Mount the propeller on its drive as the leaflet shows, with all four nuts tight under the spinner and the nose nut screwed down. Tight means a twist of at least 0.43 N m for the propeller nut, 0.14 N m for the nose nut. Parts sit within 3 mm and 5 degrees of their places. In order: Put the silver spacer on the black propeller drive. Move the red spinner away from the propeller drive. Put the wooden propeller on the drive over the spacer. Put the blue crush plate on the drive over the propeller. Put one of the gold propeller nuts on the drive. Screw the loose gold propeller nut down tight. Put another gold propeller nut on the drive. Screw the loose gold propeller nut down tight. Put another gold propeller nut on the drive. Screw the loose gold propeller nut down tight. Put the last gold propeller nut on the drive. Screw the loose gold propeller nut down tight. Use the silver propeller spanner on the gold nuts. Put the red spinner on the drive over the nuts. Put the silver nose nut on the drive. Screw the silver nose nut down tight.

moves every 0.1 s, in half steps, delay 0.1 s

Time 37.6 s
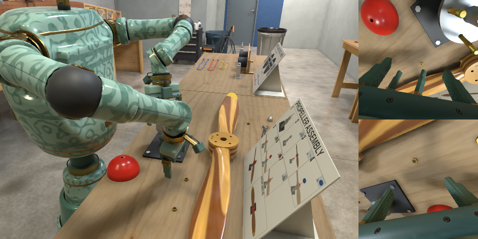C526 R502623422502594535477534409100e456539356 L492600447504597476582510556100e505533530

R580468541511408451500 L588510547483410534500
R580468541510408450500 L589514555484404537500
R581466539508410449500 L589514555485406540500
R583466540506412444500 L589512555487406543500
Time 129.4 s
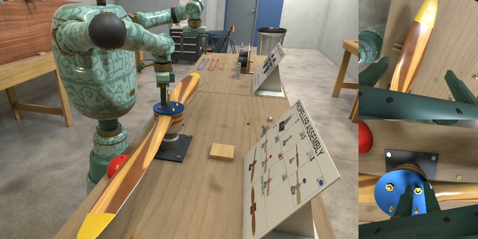C526 R485598484500600500485500599021e454522422 L520570582500600500599500488110e495528648

R498500499499470502500
hold
R500498500
R500498500500510500486
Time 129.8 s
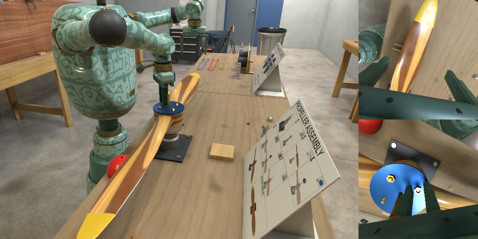C526 R485598483500600500463500593021e454521422 L520570581500600500599500488110e495528648

R500500500500550500500
R500500500500594500500
R500500500500618500500
R500500500501626498500
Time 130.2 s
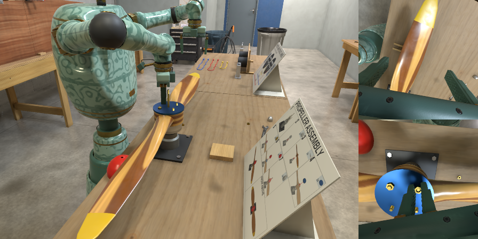C526 R485598484499600500506500600012e454522422 L520570582500600500599500488110e495528648

R500500500498626499500
R500500500500626500500
R498500499500624500500
R498500499500626500500
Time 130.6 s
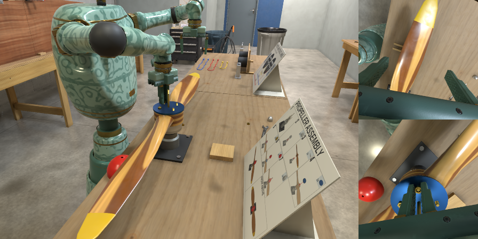C526 R485598484500600500582500557012e454527421 L520570582500600500599500488110e495528648

R498502499500626500500
R498502499500626500500
R498502499500624500500
R497502498500624500500
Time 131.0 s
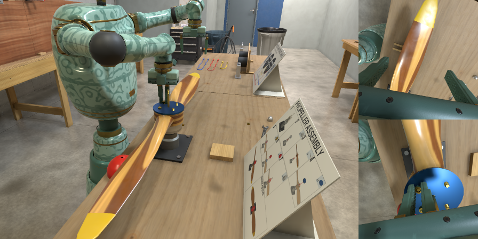C526 R485598484500600500596500471012e453533420 L520570582500600500599500488110e495528648

R497502498498624499500
R497500498499626502500
R497502498499624502500
R497502498500626500500
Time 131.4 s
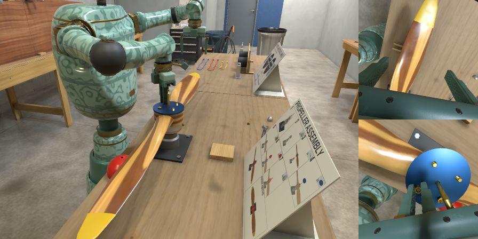C526 R486598484500600500537500407012e453539419 L520570582500600500599500488110e495528648

R496500500500624500500
R496500500500624500500
R496500500500624500500
R496500500500624500500
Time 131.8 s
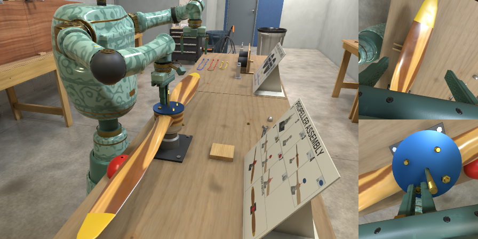C526 R486598484501600500451500413012e452545419 L520570581500600500599500488110e495528648

R497500501502624501500
R496500502502626501500
R497500501500624500500
R497500501500610500515
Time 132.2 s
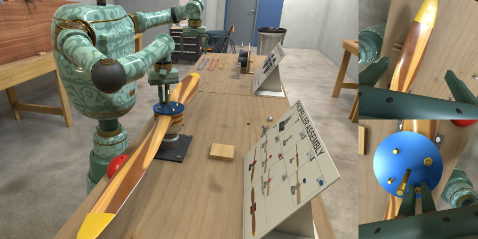C526 R486598483500600500401500485012e452552420 L520570581500600500599500488110e495528648

R497500501502526501509
R497500501502434501500
R500500500500384500500
R499500502500374500500
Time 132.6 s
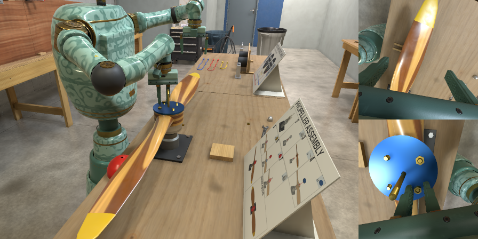C526 R485598484500600500403500474021e451552420 L520570581500600500599500488110e495528648

R499498502500374500500
R500498500500376500500
R500498500500376500500
R500498500500376500500
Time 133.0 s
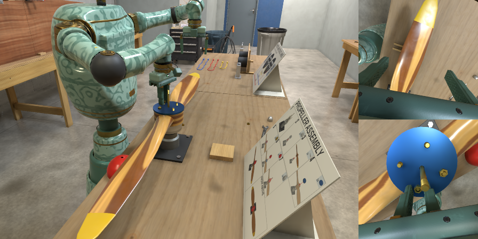C526 R485598484500600500461500408021e452544419 L520570581500600500599500488110e495528648

R498496499500374500500
R498496499500374500500
R498498499500376500500
R500500500502376501500
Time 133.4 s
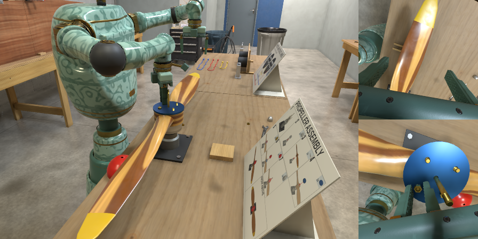C526 R485598484500600499538500407021e453539419 L520570581500600500599500488110e495528648

R500500500502376501500
R499500502500376500500
R497500501500376500500
R497498501500374500500
